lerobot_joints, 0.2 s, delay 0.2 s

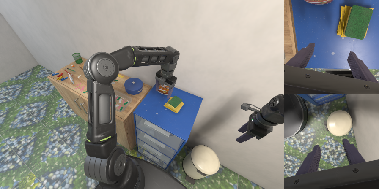R joints -11 22 -15 100 -17 58 -79, 520 -253 120, 2 0 -100, 100 -8 2, 52. L joints 18 30 32 89 -37 73 13, 550 201 156, 0 1 -100, -21 -98 -1, 80. Torso joints 595. Camera 40 41 722, 56 35 -75, 53 -85 0
{"right_j1.pos": -11.1, "right_j2.pos": 22.0, "right_j3.pos": -15.0, "right_j4.pos": 99.7, "right_j5.pos": -17.3, "right_j6.pos": 57.6, "right_j7.pos": -79.3, "right_grip.pos": 48, "left_j1.pos": 17.6, "left_j2.pos": 30.1, "left_j3.pos": 32.1, "left_j4.pos": 88.8, "left_j5.pos": -37.3, "left_j6.pos": 73.3, "left_j7.pos": 12.7, "left_grip.pos": 72, "t1.pos": 595.4}

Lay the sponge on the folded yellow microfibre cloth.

{"done": true}
